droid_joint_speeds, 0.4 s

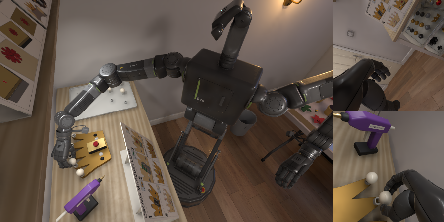R joints 62 60 -74 60 103 -43 -36, 554 -466 79, 0 0 -100, 92 39 0, 27, tips 14 25 124, 24 68 125, 6 66 125, -10 43 56, -22 42 51. L joints 39 138 -114 139 57 26 -30, 114 434 162, 36 27 -89, -77 63 -11, 60, tips 15 -9 124, 21 -84 125, 4 -84 125, -12 -85 122, -27 -84 111. Torso joints 374. Base. Camera 632 90 896, -58 -31 -75, -53 85 5

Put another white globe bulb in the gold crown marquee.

[-0.05, -0.02, -0.01, -0.02, 0.03, 0.05, -0.04, 0.87, 0.000, 0.000, 0.000, 0.000, 0.000, 0.000, 0.000, 0.000, 0.000, 0.000, 0.000, 0.000, 0.000, 0.000, 0.000, 0.01, -0.01, -0.01, 0.00, 0.00, 0.00, -0.01, 0.37, 0.000, 0.000, 0.000, 0.000, 0.000, 0.000, 0.000, 0.000, 0.000, 0.000, 0.000, 0.000, 0.000, 0.000, 0.000, 0.002, 0.000, 0.000, 0.000]
